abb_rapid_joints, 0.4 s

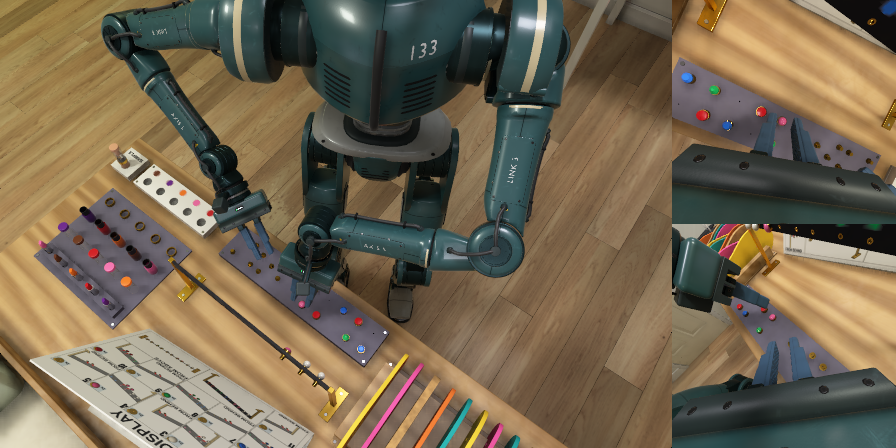R joints -41 66 -21 129 -11 -14 -120, 271 -210 78, 60 50 -62, 50 -84 -21, 17. L joints 57 2 -100 94 36 -76 -93, 354 -110 62, 32 -16 -94, -25 -96 8, 22. Torso joints 479. Base. Camera 698 47 1037, -47 -10 -88, -17 99 -3
T_ROB_R: MoveAbsJ [-40.6,65.7,-20.8,128.9,-10.5,-13.8,-120.2], vmax, fine, tool0;
T_ROB_R: g_MoveTo 17.0;
T_ROB_L: MoveAbsJ [57.2,2.0,-100.1,93.9,36.2,-76.0,-93.0], vmax, fine, tool0;
T_ROB_L: g_MoveTo 21.5;
Set_torso [478.5];
Set_base [0.0,0.0,0.0];

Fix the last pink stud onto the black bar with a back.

T_ROB_R: MoveAbsJ [-47.5,44.1,-12.7,115.9,-30.2,4.4,-130.7], vmax, fine, tool0;
T_ROB_L: MoveAbsJ [56.6,-5.9,-95.7,74.5,57.4,-79.6,-108.4], vmax, fine, tool0;
Set_base [0.0,0.1,0.0];
